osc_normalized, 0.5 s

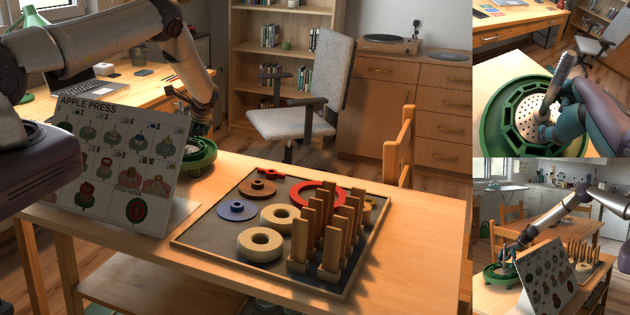R 732 63 88, -10 33 -94, 94 33 1, 29, tips 15 16 124, 15 77 125, 6 43 74, -10 40 63, -22 40 58. Base. Camera -425 -663 651, 82 39 -41, 43 -90 1

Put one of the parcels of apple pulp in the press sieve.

[-0.294, -0.609, 0.210, -0.063, -0.014, -0.267, 0.40, 0.000, 0.000, 0.000, 0.000, 0.000, 0.000, 0.000, 0.000, 0.000, 0.000, 0.000, 0.014, 0.005, -0.006, 0.006, 0.000, 0.000, 0.000]
